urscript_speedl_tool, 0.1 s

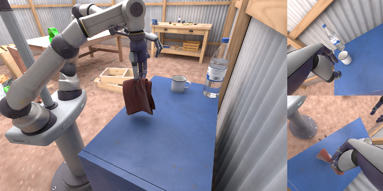R -32 265 545, 2 78 -62, 12 62 78, 0, tips 18 49 134, 23 63 139, 5 60 137, -12 55 134. L 49 259 835, 17 98 -4, -96 17 23, 31, tips 17 -28 137, 25 -75 138, 5 -75 138, -14 -75 134. Camera 463, -1 54 84, 100 2 0

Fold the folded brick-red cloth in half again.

speedl(in_tool([0.000, 0.000, 0.000, 0.00, 0.00, 0.00]), a=5) # right
rq_move(255) # right
set_thumb([0.000, 0.000, 0.000]) # right
set_index([0.000, 0.000, 0.000]) # right
set_middle([0.000, 0.000, 0.000]) # right
set_ring([0.000, 0.000, 0.000]) # right
speedl(in_tool([0.000, 0.000, 0.000, 0.00, 0.00, 0.00]), a=5) # left
rq_move(182) # left
set_thumb([0.000, 0.000, 0.000]) # left
set_index([0.000, 0.000, 0.000]) # left
set_middle([0.000, 0.000, 0.000]) # left
set_ring([0.000, 0.000, 0.000]) # left
